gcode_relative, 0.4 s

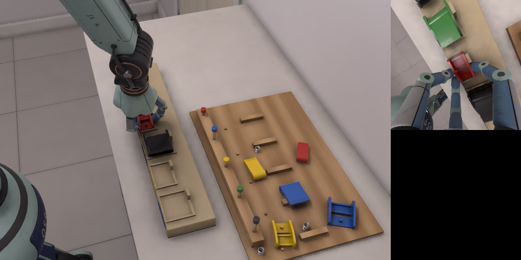R 308 164 51, -1 28 -96, 55 -80 -24, 25, tips 0 -11 146, 35 20 147, -9 5 146. Base. Camera 273 -580 794, 16 67 -73, 97 -23 0

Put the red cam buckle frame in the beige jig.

G91 G1 X0.0 Y0.0 Z0.0 A0.0 B0.0 C0.0 S36.1
M100 (thumb) 0.0 -7.1 0.6
M100 (index) 9.5 5.5 0.9
M100 (middle) -6.6 2.2 0.3
